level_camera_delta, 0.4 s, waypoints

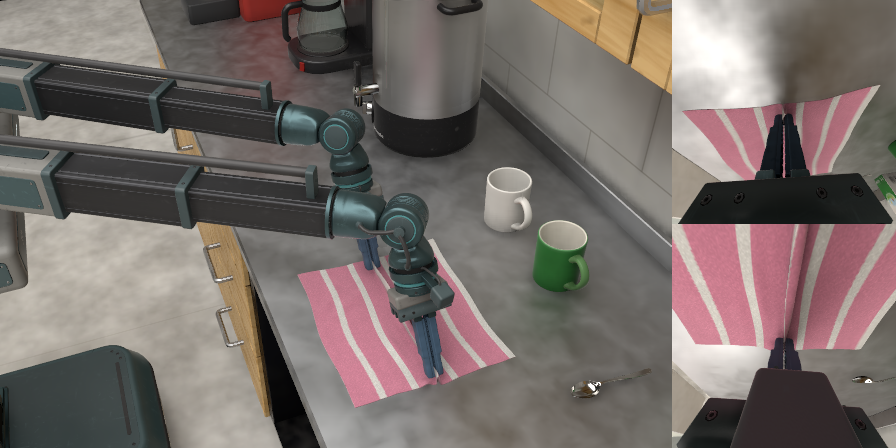R 111 874 743, 18 93 -31, 94 -7 33, 2. L 28 874 985, 18 93 -31, 94 -7 34, 2. Camera 890, -2 62 78, 100 4 0

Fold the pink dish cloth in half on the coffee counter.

R499484500513500464498 L501483499514500464498
